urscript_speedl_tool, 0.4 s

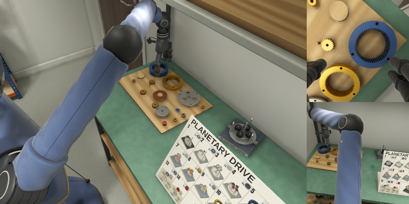R 35 760 1044, 0 100 0, 40 0 92, 124, tips 0 -74 177, 15 72 178, -15 72 178. Base. Camera 844, -1 71 71, 100 2 0

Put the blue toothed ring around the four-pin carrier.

speedl(in_tool([0.081, 0.064, 0.008, 0.00, 0.00, -0.12]), a=5)
rq_move(48)
set_thumb([0.000, 0.000, 0.000])
set_index([0.000, 0.000, 0.000])
set_middle([0.000, 0.000, 0.000])
set_base([0.000, 0.000, 0.000])
